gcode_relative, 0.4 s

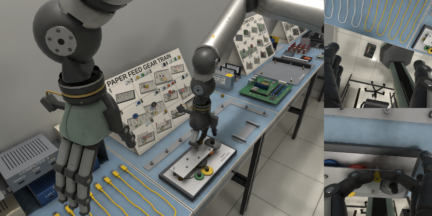R 454 -71 853, 0 0 -100, -8 -100 0, 8, tips 0 -15 128, 23 78 145, 0 11 130, -23 80 145. L 475 341 1119, 0 0 -100, 0 -100 0, 126, tips 0 76 145, 23 -74 147, 0 -74 147, -23 -74 147. Base. Camera 233 533 1426, 44 -71 -55, -87 -49 -5

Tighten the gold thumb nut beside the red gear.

T1 G91 G1 X3.1 Y-0.7 Z0.1 A0.0 B0.0 C0.0 S0.0
